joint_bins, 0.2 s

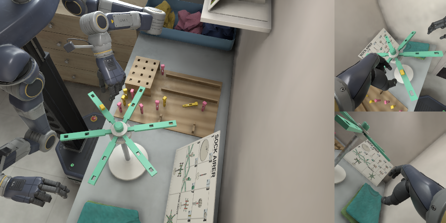R joints 105 18 -10 109 85 -108 -65, 255 -476 1049, 59 -2 -81, 79 21 57, 70, tips 15 4 125, 24 89 126, 6 89 125, -10 40 66, -21 39 60. L joints 0 82 -61 114 61 -95 73, 312 -127 1150, -15 -22 -97, -82 57 0, 18, tips 15 -24 124, 15 -70 125, 7 -44 74, -10 -40 66, -21 -39 60. Torso joints 628. Base. Camera 623 -575 1893, -10 50 -86, 97 25 3

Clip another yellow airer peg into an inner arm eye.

128 128 128 128 128 128 127 188 128 128 128 128 128 128 128 128 128 128 128 128 128 128 128 151 126 135 141 132 119 133 48 128 128 128 128 128 128 128 128 128 128 128 128 128 128 128 129 128 128 128
